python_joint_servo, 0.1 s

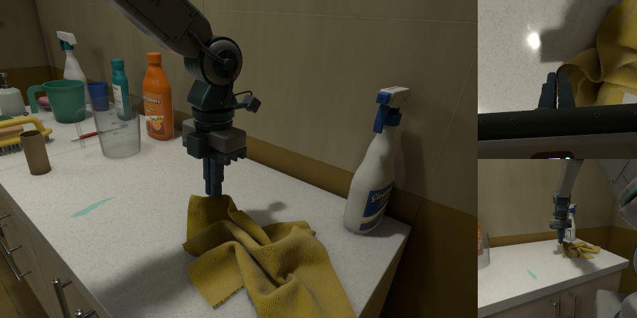R joints 48 37 -10 94 7 51 -14, 367 -454 78, -2 -1 -100, -73 -69 2, 2. Torso joints 494. Camera -105 -457 372, 89 -8 -44, -6 -100 4
arm.servo_j([0.839, 0.642, -0.181, 1.632, 0.114, 0.882, -0.243])
arm.gripper.move(0.002)
torso.move(0.494)

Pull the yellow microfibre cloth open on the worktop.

arm.servo_j([0.726, 0.669, -0.228, 1.561, 0.173, 0.940, 0.045])
arm.gripper.move(0.000)
